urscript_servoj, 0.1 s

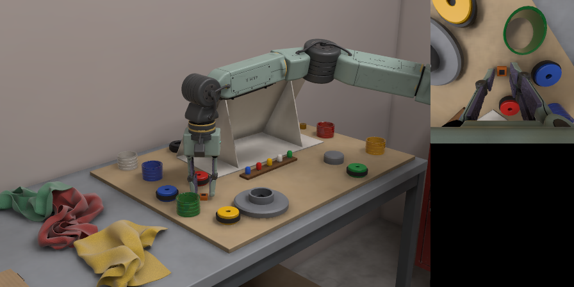R joints -38 101 -101 63 -75 85 -48, 461 607 41, 0 0 -100, 54 84 0, 30. Torso joints 586. Base. Camera -626 1172 613, 82 -45 -35, -49 -87 -2
servoj([-0.6636, 1.7625, -1.7632, 1.0973, -1.3150, 1.4867, -0.8351])
rq_move(190)
set_torso([0.586])
set_base([0.000, 0.000, 0.0000])

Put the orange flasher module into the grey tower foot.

servoj([-0.6641, 1.7592, -1.7647, 1.0969, -1.3164, 1.4835, -0.8355])
